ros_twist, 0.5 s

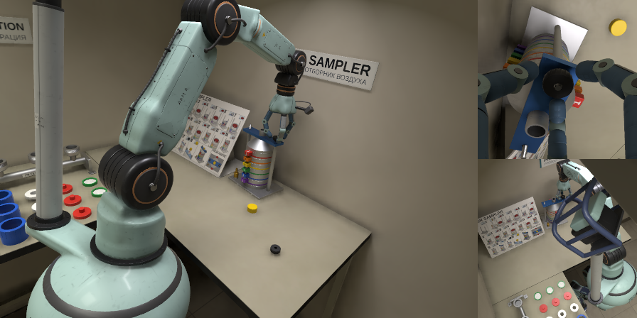R 480 -145 237, 0 0 -100, -85 53 0, 40, tips 0 -28 147, 24 14 146, -24 14 146. Base. Camera -434 -408 586, 82 36 -43, 44 -89 10

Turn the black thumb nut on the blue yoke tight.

twist: {linear: {x: 0.000, y: 0.000, z: 0.000}, angular: {x: 0.00, y: 0.00, z: 0.02}}
gripper: {position: 0.011}
thumb: {thumb_x: 0.000, thumb_y: 0.024, thumb_z: 0.000}
index: {index_x: -0.021, index_y: -0.013, index_z: 0.000}
middle: {middle_x: 0.020, middle_y: -0.011, middle_z: 0.000}
cmd_vel: {linear: {x: 0.000, y: 0.000}, angular: {z: 0.000}}
